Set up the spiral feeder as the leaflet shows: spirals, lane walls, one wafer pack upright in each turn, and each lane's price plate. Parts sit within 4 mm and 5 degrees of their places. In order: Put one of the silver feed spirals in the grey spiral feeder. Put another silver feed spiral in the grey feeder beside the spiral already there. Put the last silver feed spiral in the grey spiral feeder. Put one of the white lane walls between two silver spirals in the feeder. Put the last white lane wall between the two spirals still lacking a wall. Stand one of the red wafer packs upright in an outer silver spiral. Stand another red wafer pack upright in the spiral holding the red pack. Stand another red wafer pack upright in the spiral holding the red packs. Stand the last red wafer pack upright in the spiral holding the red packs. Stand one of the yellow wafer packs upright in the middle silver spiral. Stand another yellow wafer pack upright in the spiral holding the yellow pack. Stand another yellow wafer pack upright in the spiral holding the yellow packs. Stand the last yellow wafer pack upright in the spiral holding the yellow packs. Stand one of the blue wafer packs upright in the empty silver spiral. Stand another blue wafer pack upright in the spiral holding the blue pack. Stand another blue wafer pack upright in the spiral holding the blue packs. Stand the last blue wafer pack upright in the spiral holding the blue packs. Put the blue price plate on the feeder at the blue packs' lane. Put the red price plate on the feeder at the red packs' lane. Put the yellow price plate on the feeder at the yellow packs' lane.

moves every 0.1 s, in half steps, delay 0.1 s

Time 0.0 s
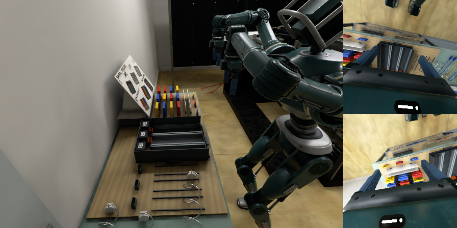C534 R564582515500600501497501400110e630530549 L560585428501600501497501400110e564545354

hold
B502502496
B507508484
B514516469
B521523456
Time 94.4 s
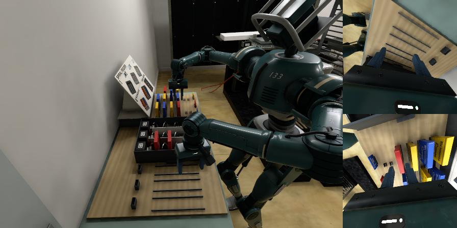C534 R505632493500600500400500500031e555580549 L511632358496600506404498474072e575569311

R499548503
R498552501500502500500
R500548500
R500538500500500500500
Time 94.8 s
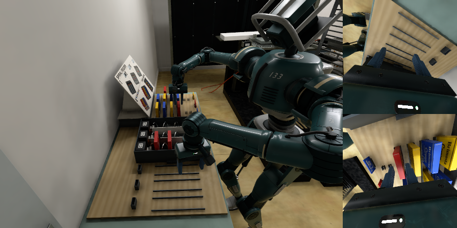C534 R504642494500600500400500501031e555582548 L511632358496600506404498474072e575569311

R500522500
hold
hold
hold
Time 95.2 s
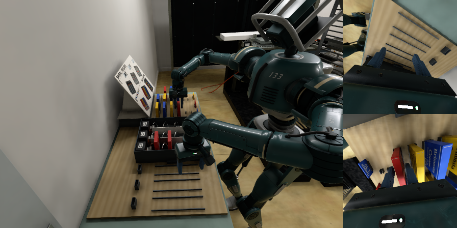C534 R504646494500600500400500501031e555583548 L511632358496600506404498474072e575569311

R500498500500500500482
hold
R500500500
hold
hold
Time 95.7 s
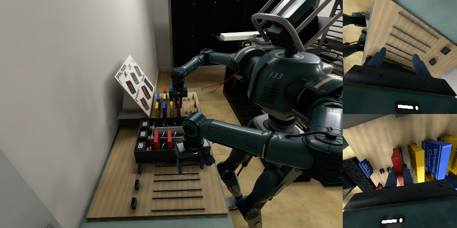C534 R504646494500600500400500500016e555583548 L511632358496600506404498474072e575569311

hold
R500490500500500500496
R500470500
R500446496
R499428484
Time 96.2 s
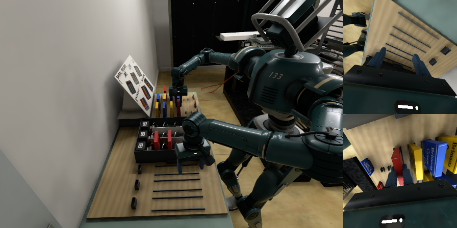C534 R504638493500600500400500501016e555582548 L511632358496600506404498474072e575569311

R499418465
R500420443e460480473
R500434425e448482462
R499456408497500499500e442490454
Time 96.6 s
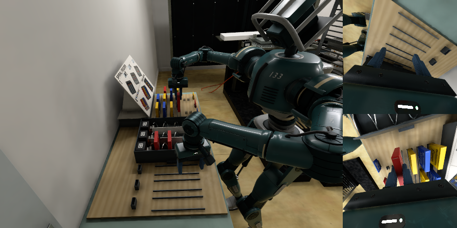C534 R505623482500600500400500500016e547578543 L511632358496600506404498474072e575568311

R500474398494500499500e440494446
R501486393493500500500
R503492392493500500500
R501494393491500501500
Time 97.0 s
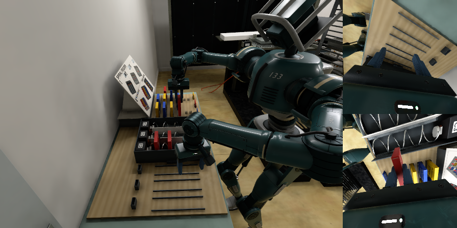C534 R505619460500600496400500500016e535578529 L511633358496600506404498474072e575569311

R501494393491500501500
R500494391493500500500
R500494391494498502500
R501494393492498503500
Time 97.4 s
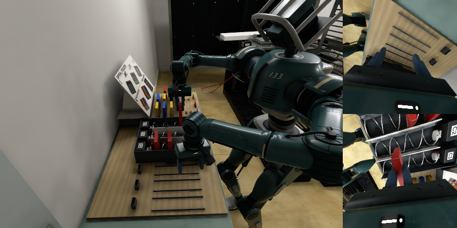C534 R505618433500600490400500500016e525578512 L511633358496600506404498474072e575569311

R501498397494500502500
R500506403496500500500
R500512417496500500500
R502514435
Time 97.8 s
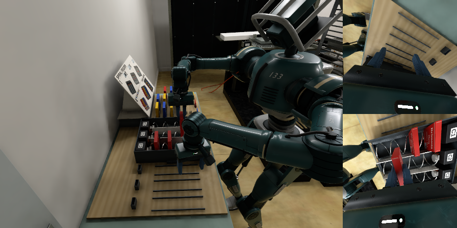C534 R506619416500599488400500500016e520578495 L511633358496600506404498474072e575569311

R500514460
R501514483
R501512497
hold
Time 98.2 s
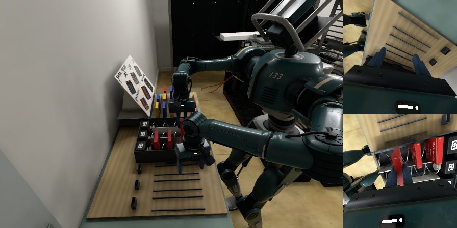C534 R506622410500599487400500500016e520580490 L511632358496600506404498474072e575569311

hold
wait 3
R500510500
R501522497
R502522499
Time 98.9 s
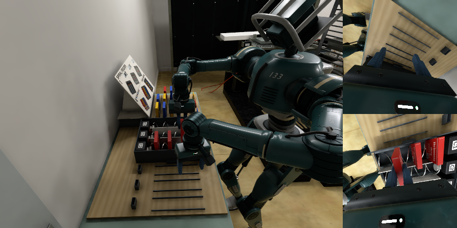C534 R506624410500599487400500500016e520581490 L511632358496600506404498474072e575569311

R500514500
R498508504
R499504506
R500506504504500500500
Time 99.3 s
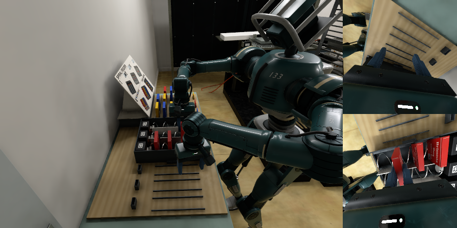C534 R506627410500599487400500500016e520582491 L511632358496600506404498474072e575569311

R501510497509500499500
R500520493514500500500
R500530488515500502500
R501538490513500501500
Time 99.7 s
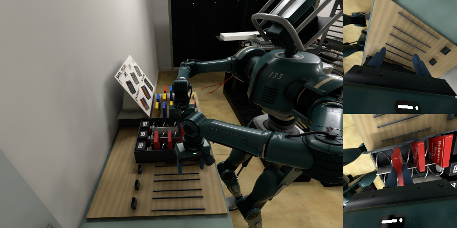C534 R506630410500600495400500500016e520582485 L511632358496600506404498474072e575569311

R500540493509500499500
R500534496504500500500
R501522497
R500510500
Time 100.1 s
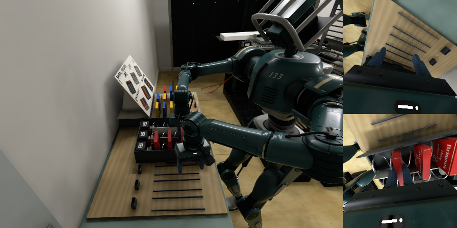C534 R506638408500600500400500500016e520585481 L511633358496600506404498474072e575569311

hold
hold
R500500500500500500514
R500500500500500500512
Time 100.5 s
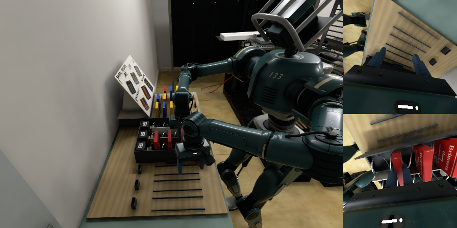C534 R506638408500600500400500500020e520585482 L511632358496600506404498474072e575569311

hold
hold
R500490500
R500470500
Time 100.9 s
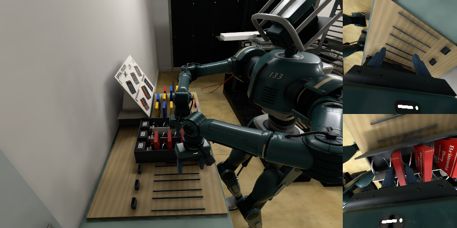C534 R506638408500600500400500500028e520585482 L511632358496600506404498474072e575569311

R496448509
R495434527
R492446555
R487474584
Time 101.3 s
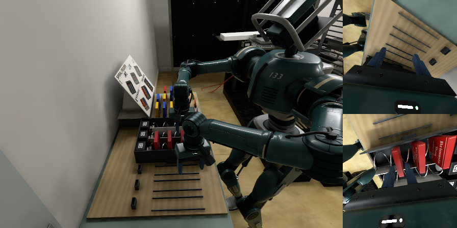C534 R505627412499600500400499500028e520579487 L511633358496600506404498474072e575569311

R482494603
R483500608
R483500608
R482500606e531496587
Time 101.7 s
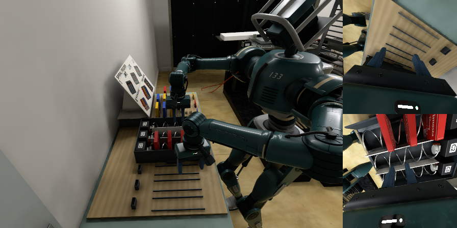C534 R501625434499600500400499500028e524579508 L511632358496600506404498474072e575569311

R482500606e536494584
R483502608e540494579
R483502608502500499504
R483500608
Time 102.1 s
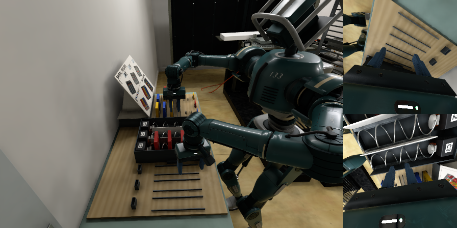C534 R497625457500600500400500500028e532578526 L511633358496600506404498474072e575569311

R483500608
R482500606500500500497
R482500606
R483500608
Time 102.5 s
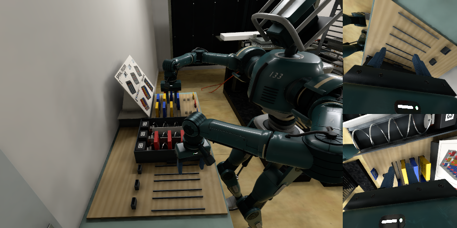C534 R493625480500600500400500500029e543578539 L511632358496600506404498474072e575568311

R483500608
R483500608
R481500609
R483500608503500501505
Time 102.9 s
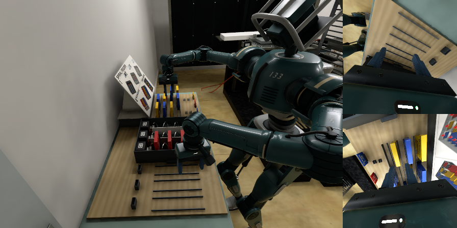C534 R490625504500600499400500500029e552578546 L511632358496600506404498474072e575568311

R482500606
R482500606
R483500608500500500497
R483500608
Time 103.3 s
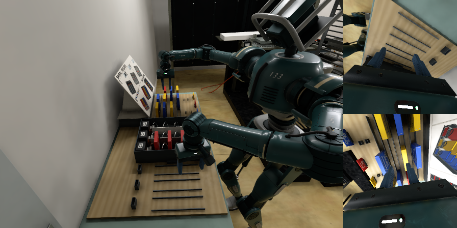C534 R485625527500600500400500499034e557578550 L511632358496600506404498474072e575568311

R482502606
R482508603e493494497
R486518582
R492532548
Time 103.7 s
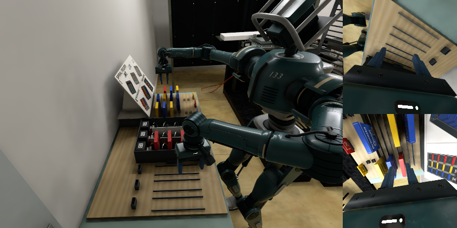C534 R482626549500600499400500500031e556577549 L511632358496600506404498474072e574568311

R497534518
R498518504
hold
hold
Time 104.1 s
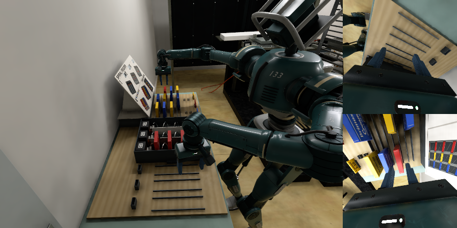C534 R481631554500600500400500500031e556578549 L511632358496600506404498474072e574568311

hold
hold
R502518499
R502536499
R502550499
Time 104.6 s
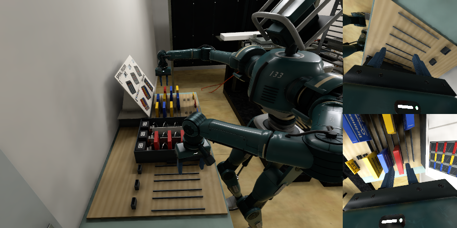C534 R481636553500600500400500500031e556579549 L511632358496600506404498474072e574568311

R502552499502500499500
R502548499
R502540499
R500522500
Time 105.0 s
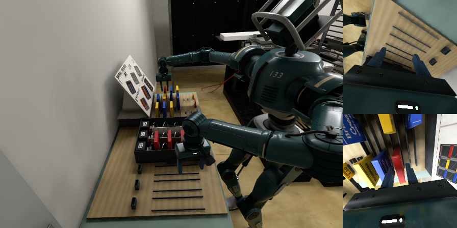C534 R481645553501600501400501500031e555582548 L511632358496600506404498474072e574568311

R500506500
R500500500
hold
R500500500500500500482
hold
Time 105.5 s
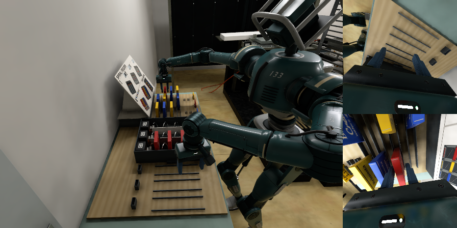C534 R481646553500600501400500500025e555582548 L511632358496600506404498474072e574568311

hold
hold
R501496502
R501478502500500500496
R499456498
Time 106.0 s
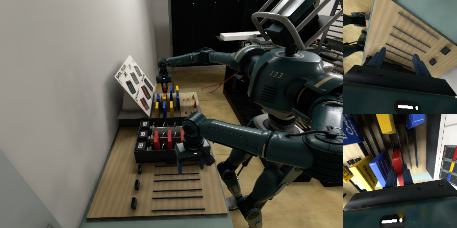C534 R481646553501600501400501500016e555582548 L511633358496600506404498474072e574568311

R500432493
R502414485
R505404473
R510402463
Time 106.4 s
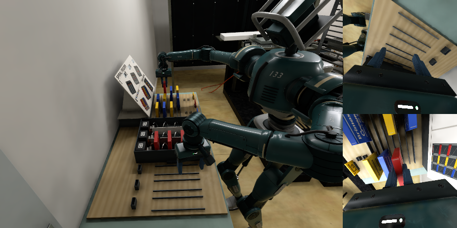C534 R482630551500600501400500500016e557578549 L511632358496600506404498474072e574568311

R513408449
R516418435497502499500
R521448418
R525478404497500499500
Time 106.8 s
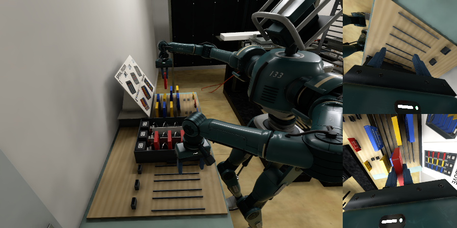C534 R486611537500600500400500500016e557575550 L511632358496600506404498474072e574568311

R526498396496500500500e501496502 Le501500502
R527506393494500499500e497498499
R530508394494500499500e489500493
R529512392494500499500e485500491
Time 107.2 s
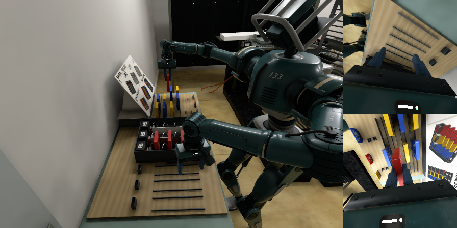C534 R491611517500600498400500500016e556574549 L511632358496600506404498474072e575567311

R528512395496500500500
R529510392496500500500
R529508392494500499500
R528510395494500499500
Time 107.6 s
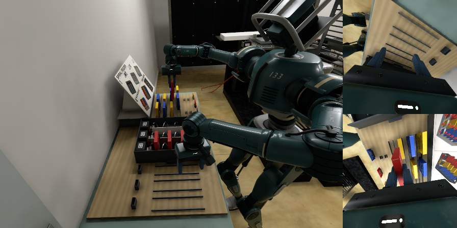C534 R498613494499600496400499500016e550575545 L511633358496600506404498474072e574568312

R528510395
R528510395496498500500e457500461
R530508394496500500500e453498456
R530508394496500500500e449496449 Le500506500
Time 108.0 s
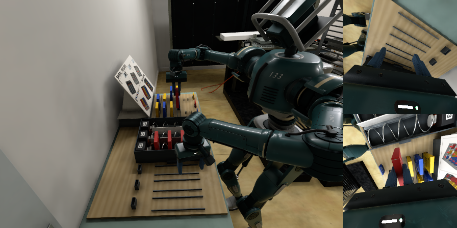C534 R504615471500600493400500500016e541575537 L511633358496600506404498474072e574568312

R528508395496500500500
R528510395494500499500
R528508395
R528508395496500500500
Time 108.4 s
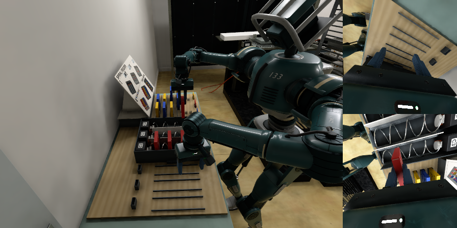C534 R510617449500600490400500500016e530576522 L511632358496600506404498474072e575568311

R528510395496500500500
R528510395496500500500
R527506400
R525506409
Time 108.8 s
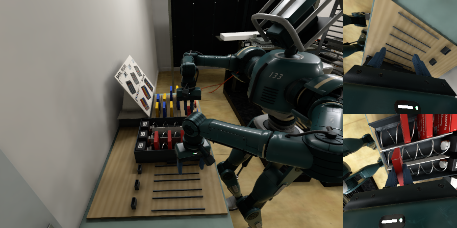C534 R517619426500599488400500500016e522577504 L511632358496600506404498474072e575568311

R520504423498500501500
R516504440
R510508468
R502512489
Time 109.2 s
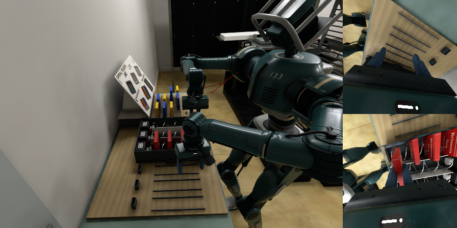C534 R521620411499599488400499500016e520577491 L511632358496600506404498474072e575568311

R499508498
hold
hold
hold
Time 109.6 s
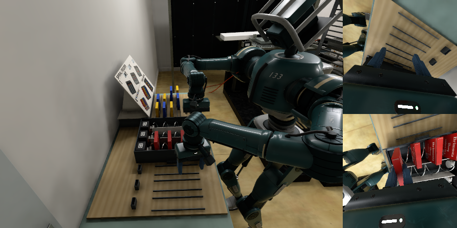C534 R521622410499599487400499500016e520577491 L511632358496600506404498474072e575568311

hold
R503506501
R502514499502498499500
R502520499e500504500
R502520499e500502500
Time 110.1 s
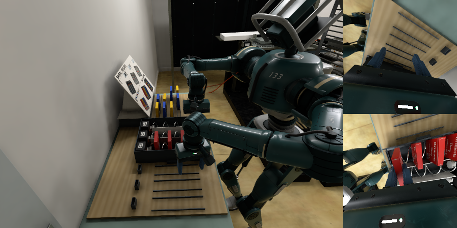C534 R521624410500599488400500499016e520578491 L511632358496600506404498474072e575568311

R500518500
R498512501
R499508503
R502504506
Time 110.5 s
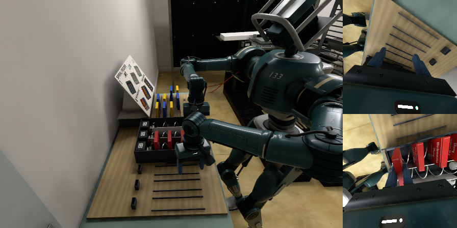C534 R521627410500599488400500499016e520579491 L511632358496600506404498474072e575568311

R499504503503500501500
R501510497507500500500
R500520493514500500500
R501530490517500501500
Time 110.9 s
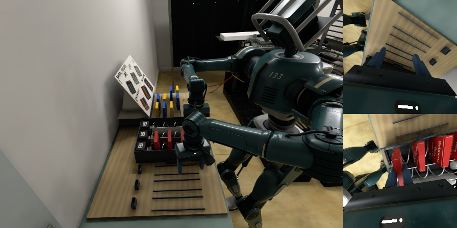C534 R521630410500600494400500499016e520579488 L511632358496600506404498474072e575568311

R500538488514500500500
R499540491507500500500
R500534496503500501500
R502524499
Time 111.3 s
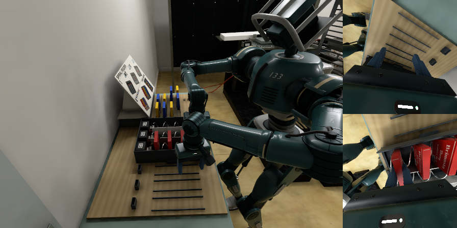C534 R521638408500600501400500499016e520582482 L511633358496600506404498474072e575568311

hold
hold
hold
R500502500500500500514
R500502500500500500512
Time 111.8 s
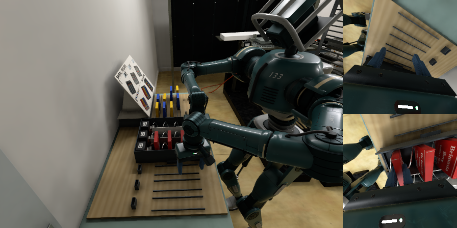C534 R521639408499600501400499499016e520583482 L511632358496600506404498474072e575568311

hold
hold
R499488498
R499468498
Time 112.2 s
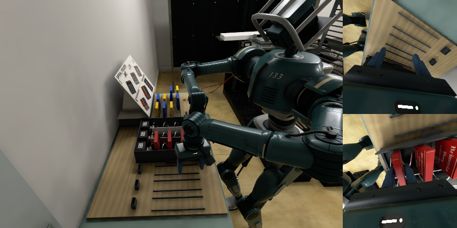C534 R521638408499600501400499499028e520583482 L511633358496600506404498474072e575568311

R495448508
R486434523
R472442546
R458472572
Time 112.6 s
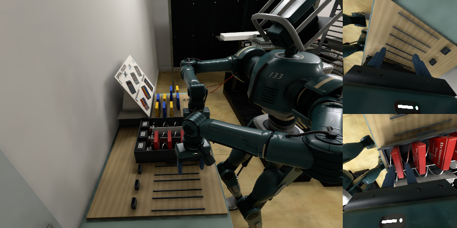C534 R519627411499600501400499499028e520576487 L511632358496600506404498474072e575568311

R447496588
R444502595
R444500595
R444500592
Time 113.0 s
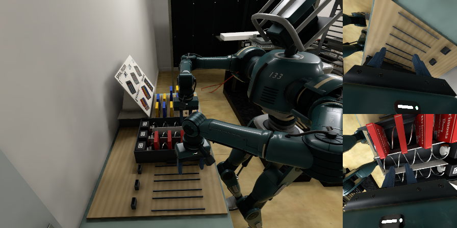C534 R508626430499600501400499499028e523577505 L511632358496600506404498474072e575568311

R444502592500502500505
R445502594
R445500594
R444500592502500499497
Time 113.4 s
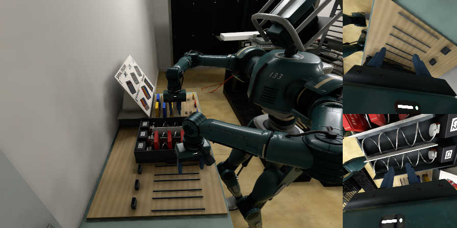C534 R496626450500600500400500500033e528577519 L511632358496600506404498474072e575568311

R444502592
R444502595500500500500
R444500595
R445500594e515492524
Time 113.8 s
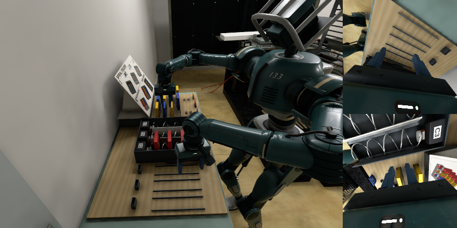C534 R484626470500600500400500500030e533577527 L511632358496600506404498474072e575568311

R446504591
R446508591500500500504
R456520573
R476534541
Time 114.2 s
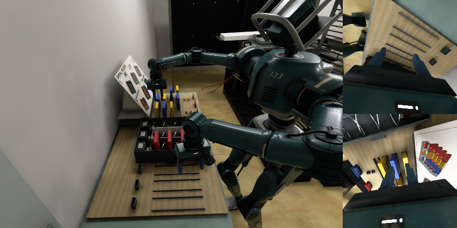C534 R472627490501600499400501500034e535577529 L511632358496600506404498474072e575568311

R491532515501500502497
R498516504
R500504500
hold
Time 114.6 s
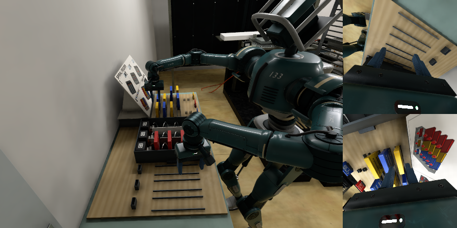C534 R470632493500600500400500500031e535579530 L511632358496600506404498474072e575568311

hold
hold
R503516501
R503532501
R504546502
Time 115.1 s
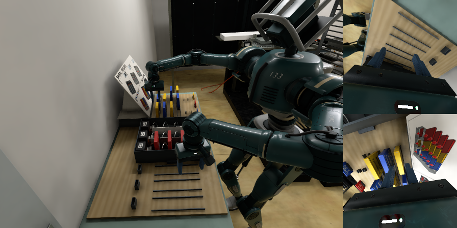C534 R470634493500600500400500500031e535580530 L511632358496600506404498474072e575568311

R501550502501500502500
R501546502
R500536500
R500520500
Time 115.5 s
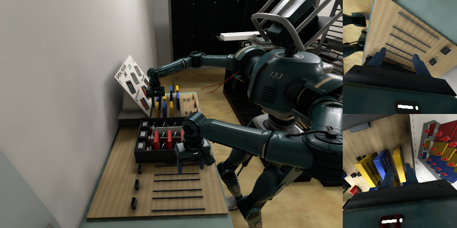C534 R470644493500600500400500500031e535584530 L511632358496600506404498474072e575568311

hold
R500500500
hold
R500500500500500500482
hold
